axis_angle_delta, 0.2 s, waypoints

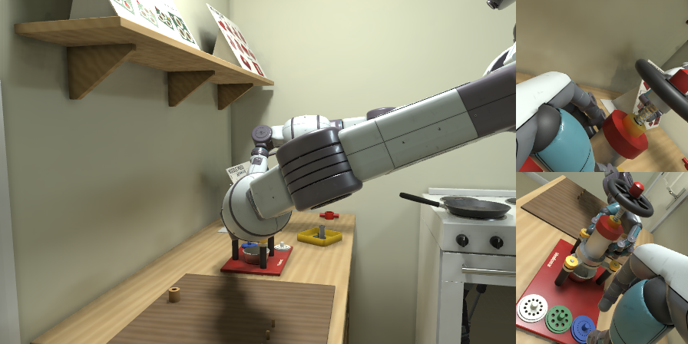R 837 -313 169, 0 0 -100, -5 100 0, 15, tips 22 33 153, 23 83 155, 9 54 93. L 781 -123 149, -24 -91 -34, -97 25 1, 42, tips 21 -24 153, 33 -87 154, 9 -87 154. Base. Camera 282 1089 457, 37 -92 -12, -93 -37 -1

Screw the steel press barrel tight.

right position: -0.1 0.0 -0.1; gripper: 1.5; thumb: 0.0 0.0 0.0; index: 0.0 0.0 0.0; middle: 0.0 0.0 0.0
left position: 0.0 0.0 0.0; rotation: -0.13 -0.35 -0.93 1.1; gripper: 3.0; thumb: 0.0 0.1 0.0; index: 0.0 -0.1 0.0; middle: 0.0 -0.1 0.0
base: 0.0 0.0 0.0
